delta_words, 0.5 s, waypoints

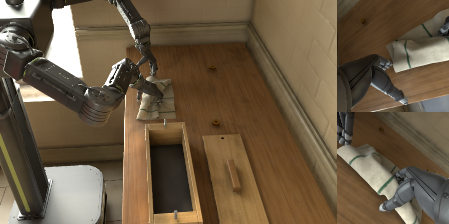R -82 877 1191, -6 99 15, 99 4 14, 72, tips 12 -3 105, 17 82 105, 4 82 105, -11 82 102, -23 82 89. L -112 848 1351, -44 88 -16, -83 -47 -30, 81, tips 13 11 103, 17 -89 104, 3 -90 105, -10 -90 102, -23 -87 86. Base. Camera 893, 0 62 78, 100 0 0

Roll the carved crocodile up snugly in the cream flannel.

R down 2 near 1 tipaway 0 close 1t500500500i500500500m499501500r500500500l500499501 L left 2 near 13 tipaway 0t500500500i500499500m500500500r500500501l500499500 B500500500
